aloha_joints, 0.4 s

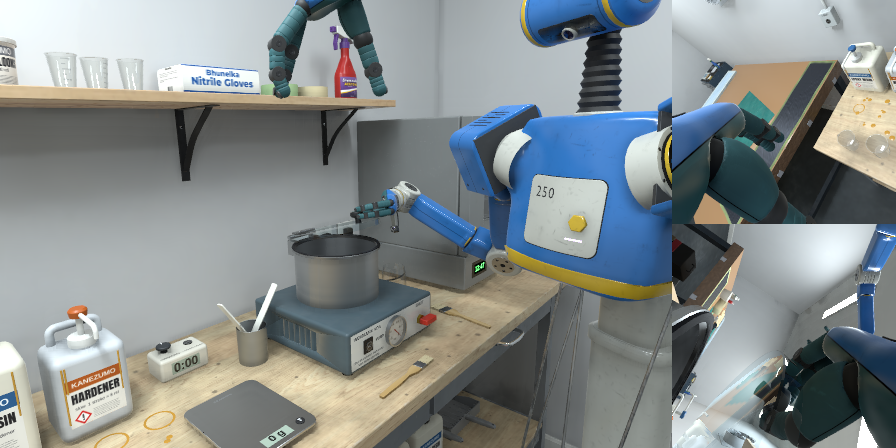R joints -27 16 56 129 121 -75 -134, 340 -416 342, 99 -1 -10, 3 98 21, 20, tips 15 29 124, 21 66 125, 4 62 125. L joints 112 57 -68 86 86 -91 54, 605 97 598, 0 0 -100, -100 0 0, 96, tips 15 12 123, 21 -106 124, 4 -106 125. Torso joints 797. Base. Camera 795 573 549, -36 -91 -21, -93 38 -4
[1.956, 0.987, -1.181, 1.493, 1.509, -1.593, 0.943, 1.00, 0.015, 0.012, 0.123, 0.021, -0.106, 0.124, 0.004, -0.106, 0.125, -0.470, 0.282, 0.981, 2.260, 2.112, -1.301, -2.332, 0.21, 0.015, 0.029, 0.124, 0.021, 0.066, 0.125, 0.004, 0.062, 0.125, 0.797, 0.000, 0.000, 0.000]

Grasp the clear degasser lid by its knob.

[1.956, 0.991, -1.180, 1.496, 1.510, -1.594, 0.943, 1.00, 0.015, 0.012, 0.123, 0.021, -0.106, 0.124, 0.004, -0.106, 0.125, -0.474, 0.330, 0.991, 2.256, 2.149, -1.259, -2.244, 0.05, 0.019, 0.060, 0.111, 0.020, 0.046, 0.118, 0.005, 0.054, 0.121, 0.796, 0.000, 0.000, 0.000]
